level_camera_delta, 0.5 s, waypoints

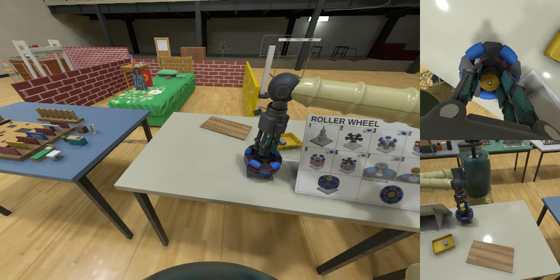R 220 358 430, 0 100 0, 96 0 29, 42. Base. Camera 492, 0 60 80, 100 0 0

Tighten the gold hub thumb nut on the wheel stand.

R500500500500469500482 B500500500
